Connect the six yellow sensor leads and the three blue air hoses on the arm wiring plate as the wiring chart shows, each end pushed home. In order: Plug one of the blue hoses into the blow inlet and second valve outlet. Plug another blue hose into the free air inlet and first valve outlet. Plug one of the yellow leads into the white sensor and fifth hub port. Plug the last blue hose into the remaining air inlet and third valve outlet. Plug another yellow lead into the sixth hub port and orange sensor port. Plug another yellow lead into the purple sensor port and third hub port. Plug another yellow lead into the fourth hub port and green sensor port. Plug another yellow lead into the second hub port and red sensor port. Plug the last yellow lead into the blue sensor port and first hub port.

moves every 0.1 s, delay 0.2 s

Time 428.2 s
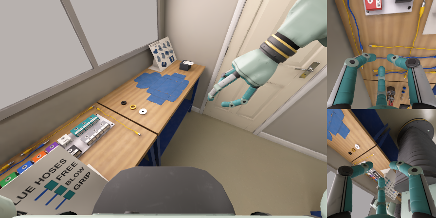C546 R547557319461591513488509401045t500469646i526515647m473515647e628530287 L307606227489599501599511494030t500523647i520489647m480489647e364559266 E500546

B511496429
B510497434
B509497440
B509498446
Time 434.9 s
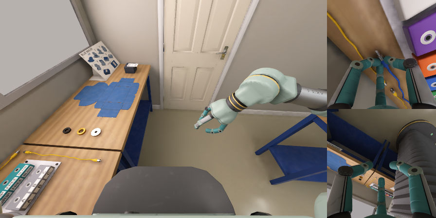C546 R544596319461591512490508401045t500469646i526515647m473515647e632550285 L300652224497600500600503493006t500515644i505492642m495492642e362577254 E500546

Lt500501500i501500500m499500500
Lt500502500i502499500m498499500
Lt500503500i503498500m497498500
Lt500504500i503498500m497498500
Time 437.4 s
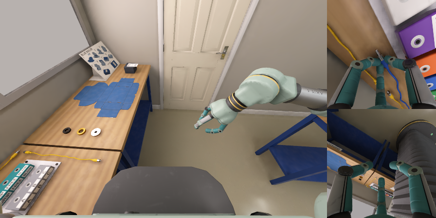C546 R544596319461591512490508401045t500469646i526515647m473515647e632550285 L301652224500600500600500493006t500515646i506493643m495492642e362577254 E500546

L501466492
L501465492
L501471493
L501478494
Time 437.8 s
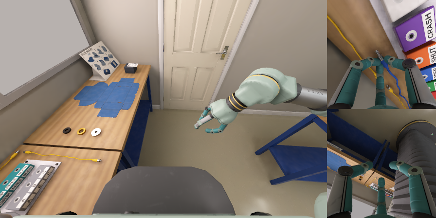C546 R544596319461591512490508401045t500469646i526515647m473515647e632550285 L301644222500600500600500493006t500515646i506493643m495492643e362573255 E500546

L501486496
hold
hold
hold
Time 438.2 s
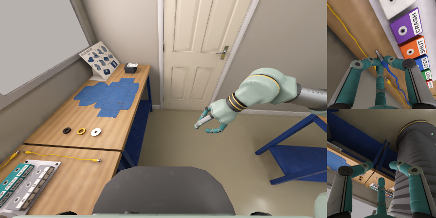C546 R544596319461591512490508401045t500469646i526515647m473515647e632550285 L301639221500600500600500493006t500515646i506493643m495492643e361571256 E500546

hold
L502495499500502500500
L503491500500505499500
L506483500501510498500
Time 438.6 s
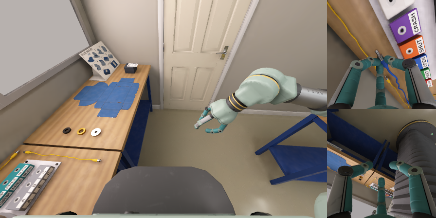C546 R544596319461591512490508401045t500469646i526515647m473515647e632550285 L302638220500600500600500493006t500515646i506493643m495492643e361571256 E500546

L508475501501515498500
L511467501502519497500
L513461502502523497500
L514458502503525496500
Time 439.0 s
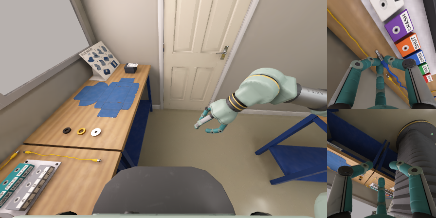C546 R544596319461591512490508401045t500469646i526515647m473515647e632550285 L303632221502600500598498480006t500515646i506493643m495492643e361568258 E500546

L514457502503526496500
L514456502504526496500
L514456502504526497500
L515456502504526497500
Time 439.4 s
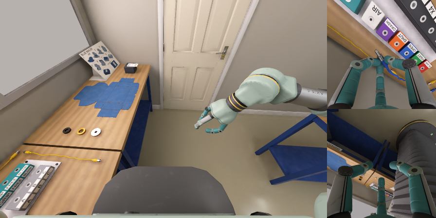C546 R544596319461591512490508401045t500469646i526515647m473515647e632550285 L308618222507600502587495451006t500515646i506493643m495492643e361562260 E500546

L515456502504526497500
L515456502505526497500
L515456502505526497500
L515456502505526497500
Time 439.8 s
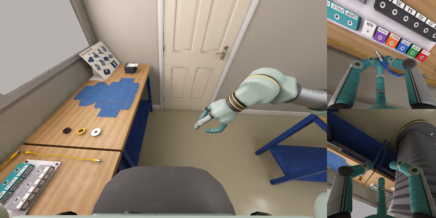C546 R544596319461591512490508401045t500469646i526515647m473515647e632550285 L312604223511599504570495429006t500515646i506493643m495492643e361554262 E500546

L515456502505526497500
L514456502506526497500
L514456502506526497500
L514456502506526497500
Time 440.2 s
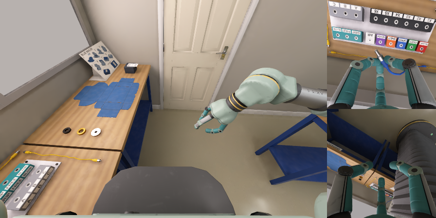C546 R544596319461591512490508401045t500469646i526515647m473515647e632550285 L317591224515599506548498412006t500515646i506493643m495492643e362544263 E500546

L515456502506526498500
L516457503507526498500
L517458504507526498500
L519461509507526498500
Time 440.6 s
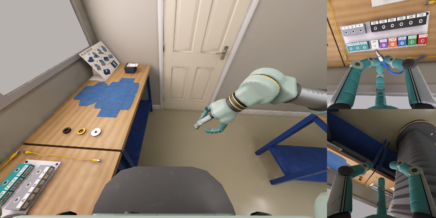C546 R544596319461591512490508401045t500469646i526515647m473515647e632550285 L321578226519598508522504402006t500515646i506493643m495492643e364531263 E500546

L523466515507526498500
L528472523508526498500
L532477530508526498500
L535481536508525498500
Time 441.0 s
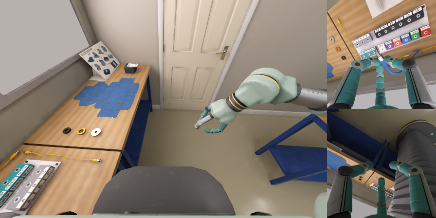C546 R544596319461591512490508401045t500469646i526515647m473515647e632550285 L327569230523597509497510401006t500515646i506493643m495492643e369518265 E500546

L537483539508525499500
L538484540509525499500
L538485540509526499500
L538485540510525499500
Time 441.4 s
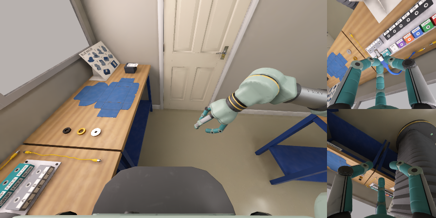C546 R544596319461591512490508401045t500469646i526515647m473515647e632550285 L337564241527596511471519406006t500515646i506493643m495492643e379508274 E500546

L538485540509525499500
L538485540510525499500
L538484541510525499500
L538484540510525499500
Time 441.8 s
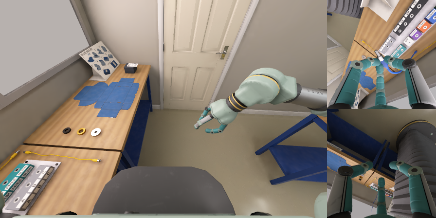C546 R544596319461591512490508401045t500469646i526515647m473515647e632550285 L349560254531594512447528420006t500515646i506493643m495492643e391499281 E500546

L538484541511525499500
L538485540511524499500
L538485540512524499500
L537485540512524500500
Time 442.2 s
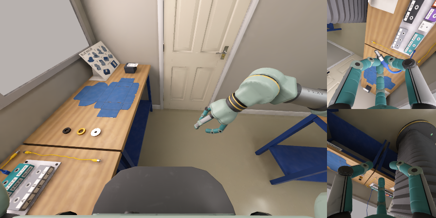C546 R544596319461591512490508401045t500469646i526515647m473515647e632550285 L360555267536592514429536440006t500515646i506493643m495492643e404491285 E500546

L537485540512524500500
L537485540512524500500
L538485540512524500500
L538485540513524500500
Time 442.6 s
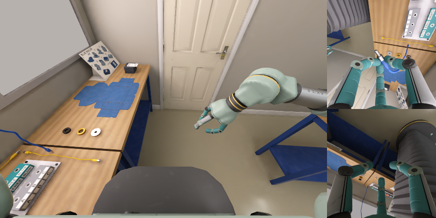C546 R544596319461591512490508401045t500469646i526515647m473515647e632550285 L372551280539591515416542465006t500515646i506493643m495492643e416485286 E500546

L537485540513523500500
L537485540513523500500
L537485540513523500500
L537485540514523500500
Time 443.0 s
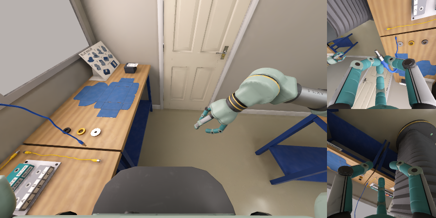C546 R544596319460591512490508401045t500469646i526515647m473515647e632550285 L385546295544588517411545497006t500515646i506493643m495492643e426480285 E500546

L537485541514523500500
L537485541515523501500
L537485541515522501500
L537485540515522501500
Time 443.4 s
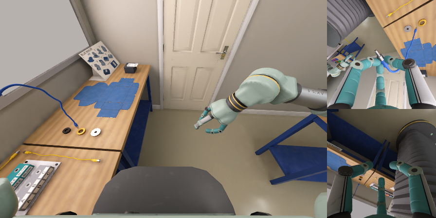C546 R544596319460591512490508401045t500469646i526515647m473515647e632550285 L395542306547586518413543522006t500515646i506492643m495492643e435478284 E500546

L537485540515522501500
L537485540515522501500
L536485540516522501500
L536485540516522501500
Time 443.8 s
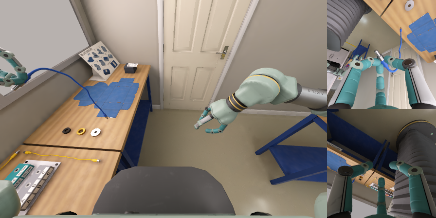C546 R544596319460591512490508401045t500469646i526515647m473515647e632550285 L407538319551584519421537548006t500515646i506492643m495492643e441476284 E500546

L536485540516521501500
L537485540516521501500
L537485540517521501500
L536485540517521501500
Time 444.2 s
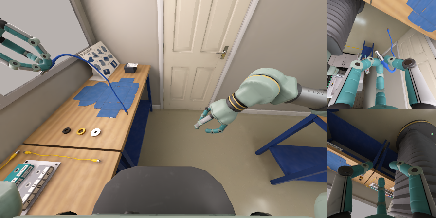C546 R544596318460591512490508401045t500469646i526515647m473515647e632550285 L418534332554582521434526571006t500515646i506492643m495492643e446477284 E500546

L536485539517521501500
L533486536516519501500
L529488532514516501500
L522491525511512501500
